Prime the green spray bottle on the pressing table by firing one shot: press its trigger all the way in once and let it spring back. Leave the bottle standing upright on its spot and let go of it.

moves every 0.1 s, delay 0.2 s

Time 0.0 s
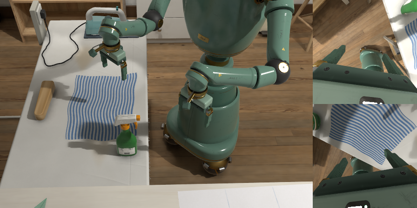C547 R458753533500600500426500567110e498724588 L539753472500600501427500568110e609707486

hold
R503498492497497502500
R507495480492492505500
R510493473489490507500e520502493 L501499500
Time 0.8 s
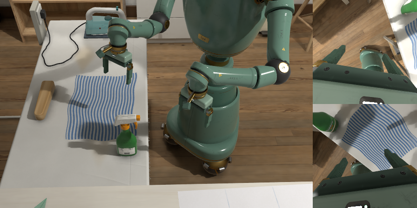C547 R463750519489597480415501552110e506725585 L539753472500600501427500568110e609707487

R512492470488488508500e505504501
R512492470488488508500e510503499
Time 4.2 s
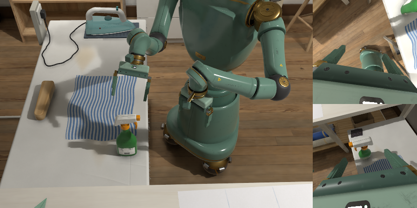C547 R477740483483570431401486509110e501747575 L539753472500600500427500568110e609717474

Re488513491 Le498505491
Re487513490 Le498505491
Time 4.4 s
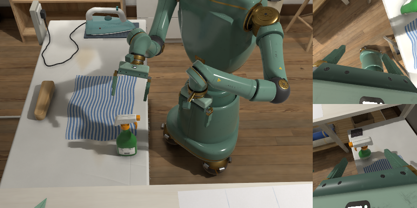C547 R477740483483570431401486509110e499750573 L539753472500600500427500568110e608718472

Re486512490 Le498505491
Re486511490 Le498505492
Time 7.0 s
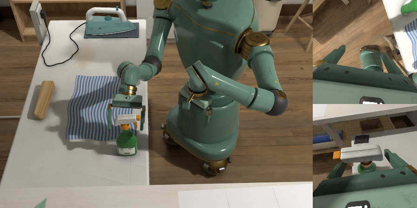C547 R474762460496559419401487496110e498768562 L539753472500600501427500568110e606723464

hold
hold
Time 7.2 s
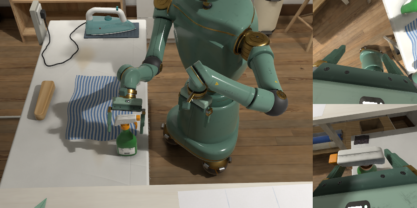C547 R474762459496558419401487496110e498768562 L539753472500600501427500568110e606723464

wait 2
R500499500
hold
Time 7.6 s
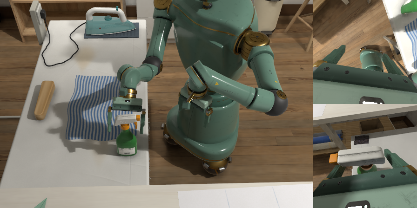C547 R474762459496558419401487496110e498768562 L539753471500600501427500568110e606723464

hold
R500499501
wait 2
R497499500500500500460
R495498500500500500460
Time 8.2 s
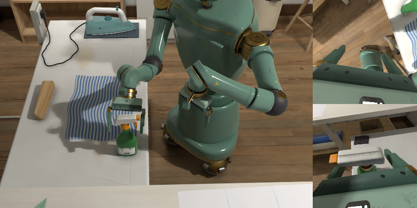C547 R474762459496558419401487496110e498768562 L539753471500600501427500568110e606723464

R496499501500500500460
R500499501500500500490
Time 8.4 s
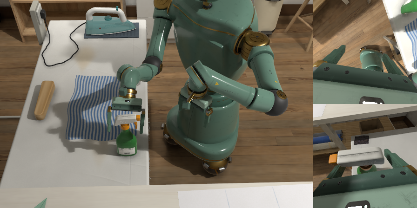C547 R473762459496558419401487496089e498767561 L539753471500600501427500568110e606723464

R500499501500500500490
R500499500500500500490
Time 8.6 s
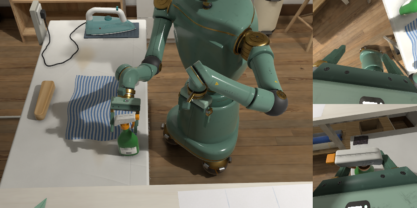C547 R473762459496558419401487496076e498767561 L539753471500600501427500568110e606723464

hold
hold
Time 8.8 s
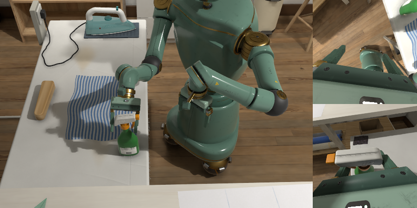C547 R473762459496558419401487496077e497767561 L539753471500600501427500568110e606723464

R500499501500500501533
hold
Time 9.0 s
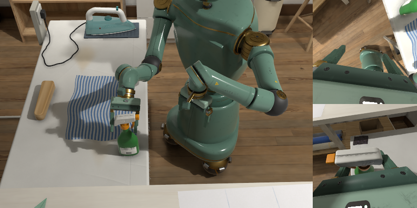C547 R473762459496558419401487496077e497767561 L539753472500600501427500568110e606723464

hold
hold
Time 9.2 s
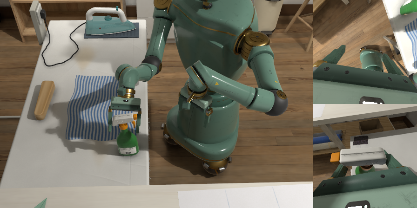C547 R472762459495558419401486496110e497767561 L539753472500600501427500568110e606723464

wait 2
R506494509
R511488519
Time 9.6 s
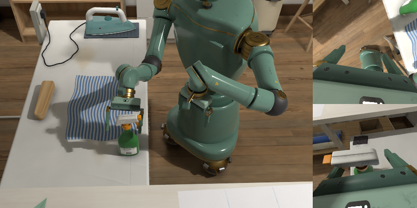C547 R473762459495558419401486496110e497767561 L539753472500600501427500568110e606723464

R509479531
R505472539
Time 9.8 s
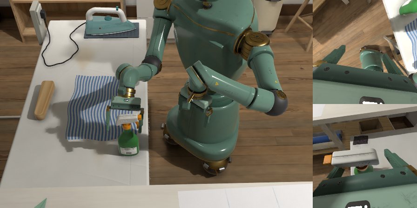C547 R474760462495558419401486496110e498769563 L539753471500600501427500568110e606723464

R503469543e477505513
R503470541e473501512
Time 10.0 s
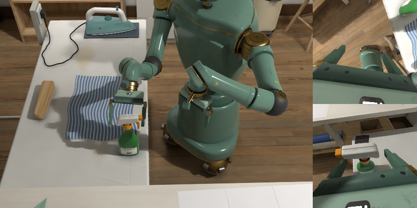C547 R476755469495558419401486496110e496772565 L539753471500600501427500568110e606723464

R502481526e482499507
Re493499502
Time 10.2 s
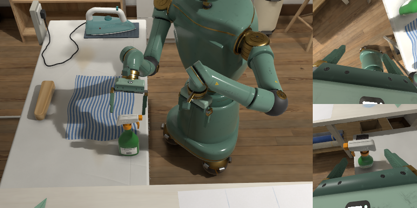C547 R476749479495558419401486496110e490772568 L539753471500600501427500568110e606723464

hold
R501499500500500499500
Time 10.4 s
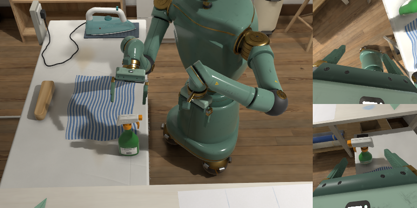C547 R477746483495558419401486496110e488772569 L539753472500600501427500568110e606723464

hold
hold
